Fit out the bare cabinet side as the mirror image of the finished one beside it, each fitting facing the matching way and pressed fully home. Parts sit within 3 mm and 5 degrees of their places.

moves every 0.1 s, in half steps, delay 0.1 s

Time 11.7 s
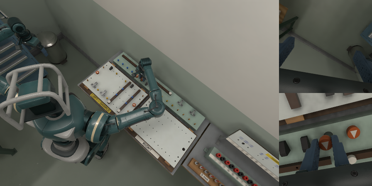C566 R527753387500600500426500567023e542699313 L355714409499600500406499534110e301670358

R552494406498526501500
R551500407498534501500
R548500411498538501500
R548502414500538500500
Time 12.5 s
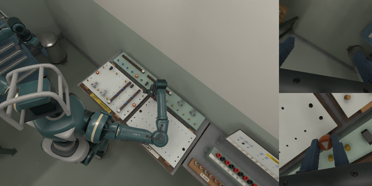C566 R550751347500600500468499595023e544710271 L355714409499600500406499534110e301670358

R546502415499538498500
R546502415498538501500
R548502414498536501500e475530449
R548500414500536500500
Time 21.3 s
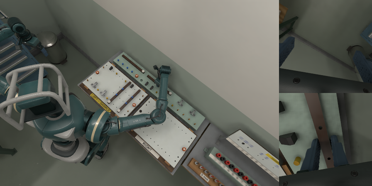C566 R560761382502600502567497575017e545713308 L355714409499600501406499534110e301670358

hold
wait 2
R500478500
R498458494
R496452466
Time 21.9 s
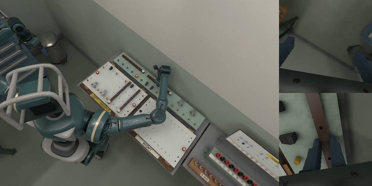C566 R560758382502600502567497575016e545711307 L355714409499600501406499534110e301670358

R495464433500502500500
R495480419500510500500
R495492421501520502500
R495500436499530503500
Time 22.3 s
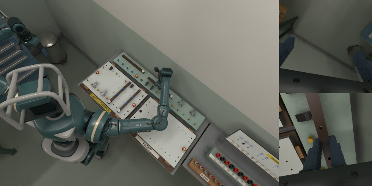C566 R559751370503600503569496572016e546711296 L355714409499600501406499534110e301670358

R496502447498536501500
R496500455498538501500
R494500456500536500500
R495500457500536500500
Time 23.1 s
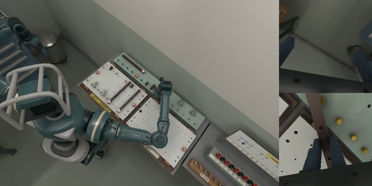C566 R557751349503600501596497527016e545711275 L355714409499600501406499534110e301670358

R495498457500536500500
R495498457500536500500
R496500455500536500500
R497500456498536501500
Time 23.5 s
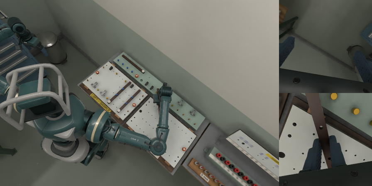C566 R556751339503600500600497500016e542710266 L355714409499600501406499534110e301670358

R495500457499536503500
R495500457501536502500
R497500456500538500500e483504461
R494500456500538500500e484508465
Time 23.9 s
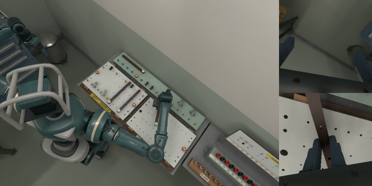C566 R555751330502600500596498473016e539710257 L355714409499600500406499534110e301670358

R494500456498536501500
R496498455498536501500
R496500452500534500500
R494504441500528500500
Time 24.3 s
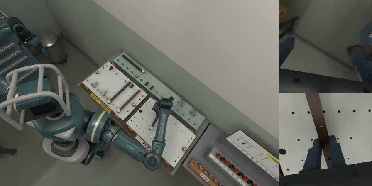C566 R554751320502600498585498447016e534711250 L355714409499600501406499534110e301670358

R494508434501522502500
R495516450
R496524473
R499518491497500499500
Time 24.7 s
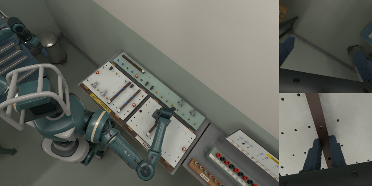C566 R553754307501600499575499434016e525711238 L355714409499600501406499534110e301670358

hold
R500498500500500500500
hold
R500502500
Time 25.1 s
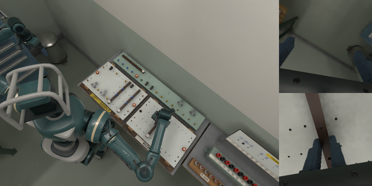C566 R553755306501600498575498434016e525710238 L355714409499600501406499534110e301670358

R497514502
R492524503e499508496
R493522500
R499514498
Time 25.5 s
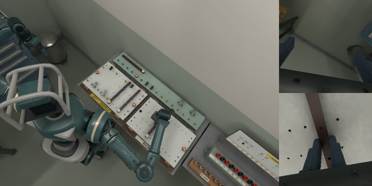C566 R552758307501600498575498434016e525711238 L355714409499600501406499534110e301670358

R500512500
R500512500
R500510500
R500508500
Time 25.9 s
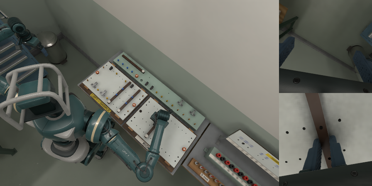C566 R552761307501600498575498433016e525711237 L355714409499600501406499534110e301670358

R500508500
R500508500
hold
hold
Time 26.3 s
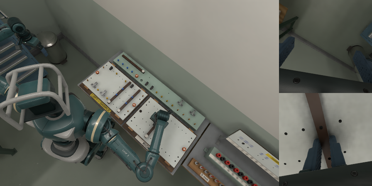C566 R552763307501600498575498434016e525711237 L355714409499600501406499534110e301670358

R500502500
R500500500500500500515
R500500500500500500508
hold
hold
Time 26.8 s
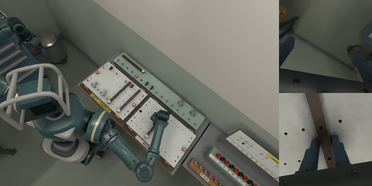C566 R552763307501600498575498434028e525711237 L355714409499600501406499534110e301670358

R500496500
R500476500
R497456507502500499504
R485454539502498499500
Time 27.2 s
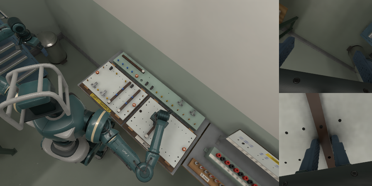C566 R552760307501600498575498434024e525711237 L355714409499600501406499534110e301670358

R472466572500492500500
R464482590498480501500
R463494591500470500500
R465500587500464500500
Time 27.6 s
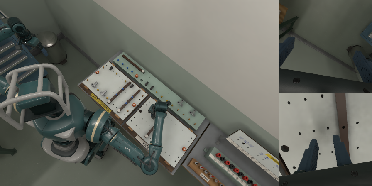C566 R547753320502600498579498439028e533710247 L355714409499600501406499534110e301670358

R466502581500462500500
R468500577500462500500
R470500576502462499500
R471500578502464499500
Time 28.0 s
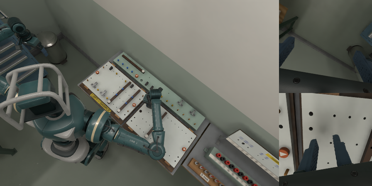C566 R539753337502600499593498463028e541710264 L355714409499600501406499534110e301670358

R469500579500464500500
R468500577500462500500
R468502577502462499500e509496581 Le499500498
R468500577502462499500
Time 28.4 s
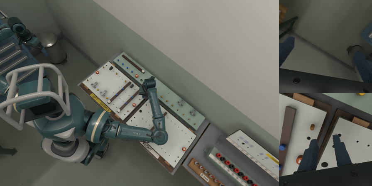C566 R532753354502600499600498491028e546711282 L355714409499600501406499534110e301670358

R470498576502462499500
R470502576500462500500
R468502577500464500500
R468500577502464499500
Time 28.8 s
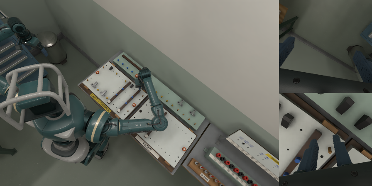C566 R525753371503600500598497520028e546711300 L355714409499600501406499534110e302670358

R468500577502462499500
R468500577500462500500
R468500577500462500500
R470500576502462499500
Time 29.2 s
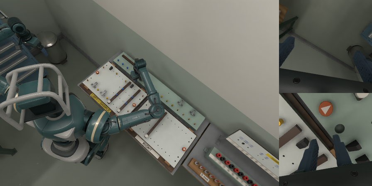C566 R518754388502600501589498546028e542711318 L355714409499600501406499534110e302670358

R471500578502464499500
R471500588502466499500
R472500597502470499500
R482500597502482499500
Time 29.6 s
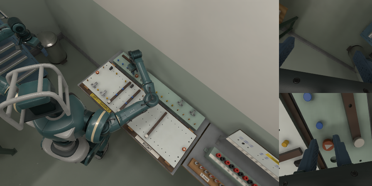C566 R511754408502600502571497571028e530710339 L355714409499600501406499534110e302670358

R492500591502492499500
R497500570
R500498546
R503498522
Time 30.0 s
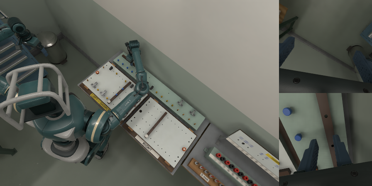C566 R509754424502600502566497575028e520709350 L355714409499600501406499534110e302670358

hold
hold
hold
R500510500
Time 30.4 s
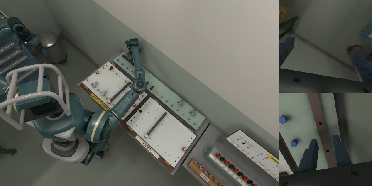C566 R509754427503600503566496575028e517708352 L355714409499600501406499534110e302670358

R499520498
R499526498
R500526500
R500520500
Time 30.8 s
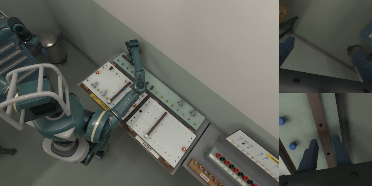C566 R509758427502600503566496575028e518711351 L355714409499600501406499534110e301670358

R500514500
R500508500
hold
hold
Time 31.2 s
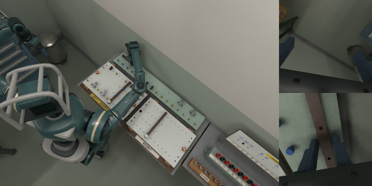C566 R509761427502600503566496575028e518712351 L355714409499600501406499534110e301670358

R500498500500500500472
hold
hold
hold
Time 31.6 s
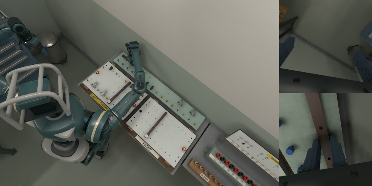C566 R509761427502600503566496575017e518711351 L355714409499600501406499534110e301670358

hold
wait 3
R501478502
R501456494
R510452464500500500500
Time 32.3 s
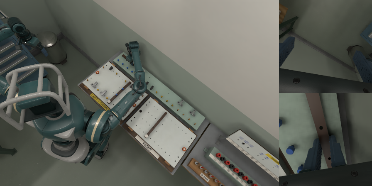C566 R509759427502600503566497575016e518711351 L355714409499600501406499534110e301670358

R519464429500502500500
R526480407498510501500
R526494403498520501500
R521500410498530501500
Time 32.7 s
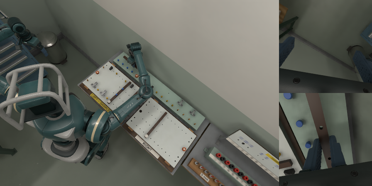C566 R513751414503600503569496573016e529708341 L355714409499600501406499534110e302670358

R517500423498536501500
R516500431498538501500e531498443
R517502433498538501500e528496442
R515500434499538503500
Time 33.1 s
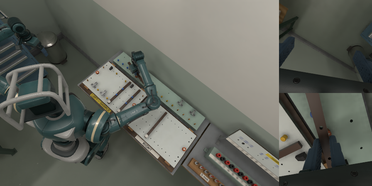C566 R517751395503600502586496550016e540709322 L355714409499600500406499534110e302670358

R515500434501538502500
R515502434500538500500
R515500434498538501500
R515500434498538501500
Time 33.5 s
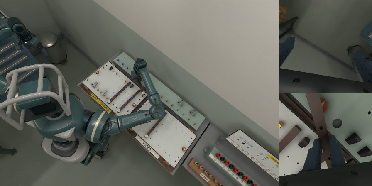C566 R521751381503600502597497524016e544710309 L355714409499600500406499534110e302670358

R514500435498538501500
R514500435498536501500
R514498435500536500500
R515498434500538500500
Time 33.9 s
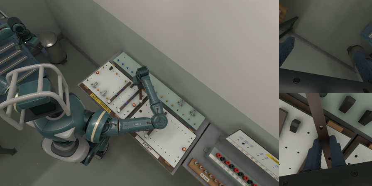C566 R523751368503600500600497499016e546710299 L355714409499600500406499534110e302670358

R515500434498538501500
R515502434498538501500
R514500435500536500500
R514500435500536500500
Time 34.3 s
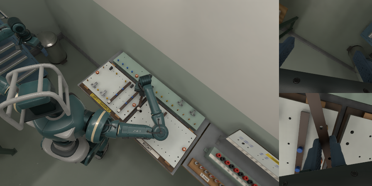C566 R527751352503600499594497467016e546711280 L355714409499600500406499534110e302670358

R514500432498538501500
R515500429498538501500
R517500425500536500500
R518502417500526500500
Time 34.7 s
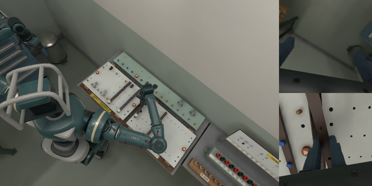C566 R530751339502600498583497445016e543710268 L355714409499600500406499534110e302670358

R518506417500516500500e459506414
R512518443498508501500
R505524472
R502518489
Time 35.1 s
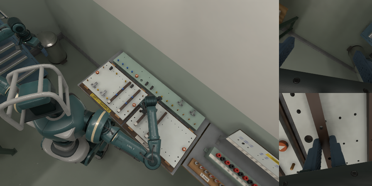C566 R533753324502600499575498433016e535711250 L355714409499600501406499534110e302670358

hold
hold
hold
R501514502
R501526502
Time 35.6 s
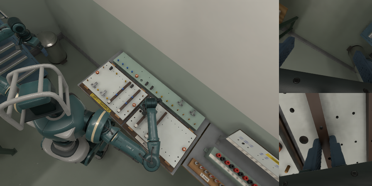C566 R534756322502600498575497434016e534711249 L355714409499600501406499534110e302670358

R500524500
R500516500
R500512500
R500510500
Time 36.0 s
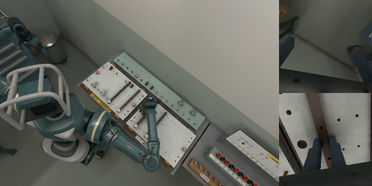C566 R534760322502600498575497434016e534710249 L355714409499600501406499534110e302670358

R500510500
R500510500
R500508500
R500508500
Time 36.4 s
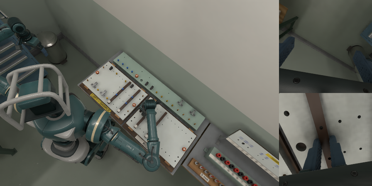C566 R534762322502600498575497434016e533710248 L355714409499600501406499534110e302670358

R500510500
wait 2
R500504500
R500500500502500499514
R500500500502500499508
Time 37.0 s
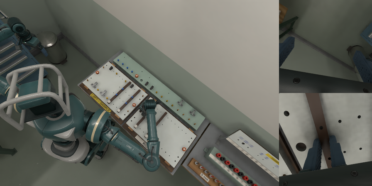C566 R534762322502600498575497434017e533710248 L355714409499600501406499534110e302670358

hold
hold
R500496500
R500478500
R497460507
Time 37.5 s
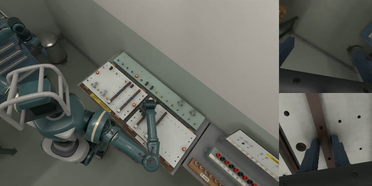C566 R534762322502600498575497434024e533710248 L355714409499600501406499534110e302670358

R484456533500498500500
R469464565498494501500
R460480583498482501500
R458494587501474502500
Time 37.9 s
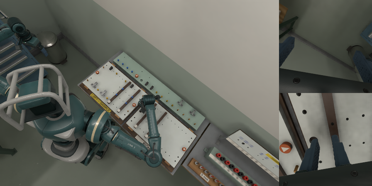C566 R530754329502600498576497435024e538711257 L355714409499600501406499534110e302670358

R460500583501468502500
R461500578500464500500e521498595
R463500574500464500500e515492589 Le500496500
R463500574500464500500
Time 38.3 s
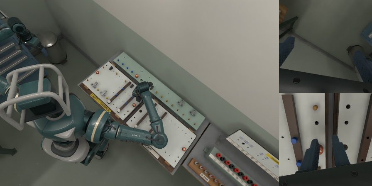C566 R522753347502600498589498454024e545711278 L355714409499600501406499534110e302670358

R466500574500464500500
R466500574501464502500
R463502574501464502500
R463502574500464500500
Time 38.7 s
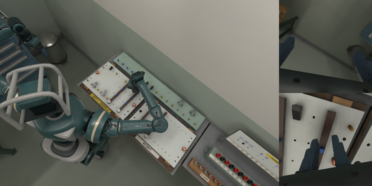C566 R514753363502600499598498480024e546710298 L355714409499600501406499534110e302670358

R465500573500464500500
R465500573501464502500
R463500574501466502500
R464500575502466499500
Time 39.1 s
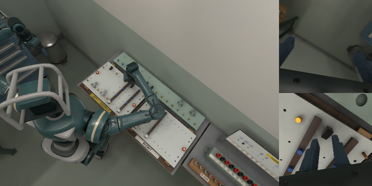C566 R506753379501600499600499507024e543711316 L355714409499600501406499534110e302670358

R466500574502464499500
R465500573501464502500
R465500573501464502500
R463500574500464500500e457490561
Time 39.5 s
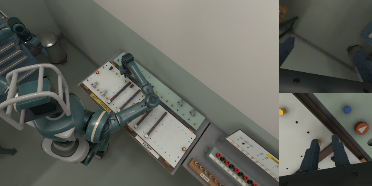C566 R497753397500600499593500537024e533710335 L355714409499600501406499534110e302670358

R463500574502464499500
R463500574503464501500
R464502575501466502500
R464500578500466500500
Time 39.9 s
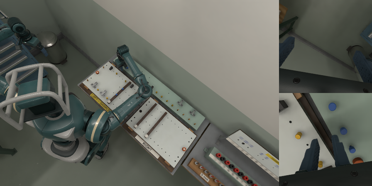C566 R489754413500600500580500561024e521709349 L355714409499600501406499534110e301669358

R461500578502472499500
R463500574503480501500
R472500558501490502500
R483500538
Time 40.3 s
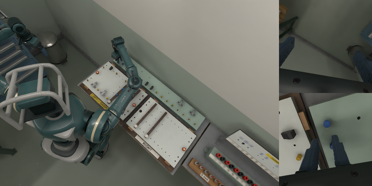C566 R482754428500600499568500574024e508707358 L355714409499600501406499534110e301669358

R492500520502500499500
hold
hold
hold
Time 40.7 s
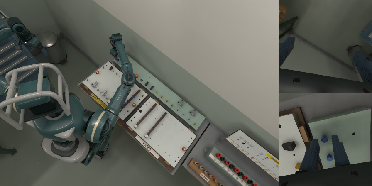C566 R479754433500600500566500575024e501707362 L355714409499600501406499534110e301669358

R499506498
R498514497
R501520497
R502520499
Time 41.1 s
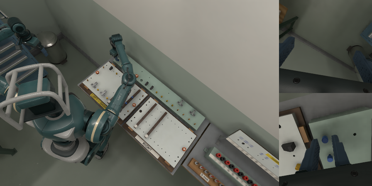C566 R479755433500600500567500575024e502707362 L355714409499600501406499534110e301669358

R500516500
R498510501
hold
hold
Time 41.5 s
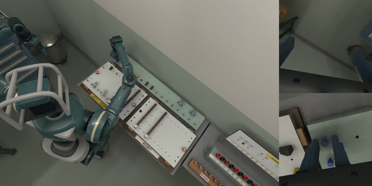C566 R479759433500600500567500574024e502709361 L355714409499600501406499534110e301669358

R500500500500500500476
hold
hold
hold
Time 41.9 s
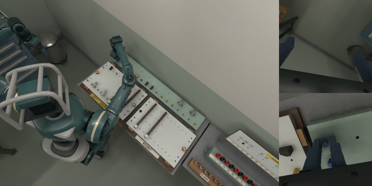C566 R479759433500600500567500575013e502709361 L355714409499600501406499534110e301669358

hold
hold
R502478499
R504456492
R520450465
